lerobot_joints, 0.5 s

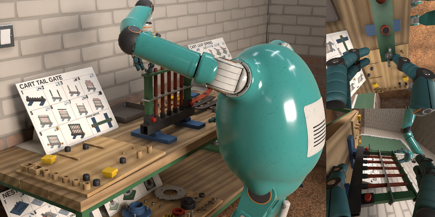R joints 70 81 -124 117 45 70 -10, 287 -174 961, 23 95 21, -23 -16 96, 126, tips 0 -75 146, 12 74 147, -12 74 147. L joints 109 52 -65 90 -72 105 -126, 453 116 1158, 0 0 -100, -98 20 0, 43, tips 0 31 146, 12 -29 147, -12 -29 147. Torso joints 481. Base. Camera -721 1568 1523, 58 -77 -28, -80 -60 -1
{"right_j1.pos": 69.5, "right_j2.pos": 80.8, "right_j3.pos": -124.1, "right_j4.pos": 116.6, "right_j5.pos": 45.0, "right_j6.pos": 70.2, "right_j7.pos": -10.5, "right_grip.pos": 100, "right_thumb_x.pos": 0.0, "right_thumb_y.pos": -75.0, "right_thumb_z.pos": 145.6, "right_index_x.pos": 11.5, "right_index_y.pos": 73.7, "right_index_z.pos": 146.7, "right_middle_x.pos": -11.5, "right_middle_y.pos": 73.7, "right_middle_z.pos": 146.7, "left_j1.pos": 109.0, "left_j2.pos": 52.5, "left_j3.pos": -65.4, "left_j4.pos": 90.0, "left_j5.pos": -71.6, "left_j6.pos": 105.4, "left_j7.pos": -126.3, "left_grip.pos": 34, "left_thumb_x.pos": 0.0, "left_thumb_y.pos": 31.3, "left_thumb_z.pos": 145.8, "left_index_x.pos": 11.5, "left_index_y.pos": -28.9, "left_index_z.pos": 146.8, "left_middle_x.pos": -11.5, "left_middle_y.pos": -29.0, "left_middle_z.pos": 146.7, "t1.pos": 481.1, "forward.pos": 0.0, "left.pos": 0.0, "turn_left.pos": 0.0}

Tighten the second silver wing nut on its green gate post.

{"right_j1.pos": 69.7, "right_j2.pos": 81.0, "right_j3.pos": -124.1, "right_j4.pos": 116.9, "right_j5.pos": 44.9, "right_j6.pos": 70.1, "right_j7.pos": -10.5, "right_grip.pos": 100, "right_thumb_x.pos": 0.0, "right_thumb_y.pos": -74.9, "right_thumb_z.pos": 145.6, "right_index_x.pos": 11.5, "right_index_y.pos": 73.6, "right_index_z.pos": 146.8, "right_middle_x.pos": -11.5, "right_middle_y.pos": 73.6, "right_middle_z.pos": 146.8, "left_j1.pos": 111.7, "left_j2.pos": 53.4, "left_j3.pos": -70.2, "left_j4.pos": 86.0, "left_j5.pos": -70.7, "left_j6.pos": 103.5, "left_j7.pos": -126.9, "left_grip.pos": 66, "left_thumb_x.pos": 0.0, "left_thumb_y.pos": 50.6, "left_thumb_z.pos": 145.5, "left_index_x.pos": 11.5, "left_index_y.pos": -48.0, "left_index_z.pos": 146.9, "left_middle_x.pos": -11.5, "left_middle_y.pos": -48.1, "left_middle_z.pos": 146.8, "t1.pos": 480.3, "forward.pos": 0.0, "left.pos": 0.0, "turn_left.pos": 0.0}
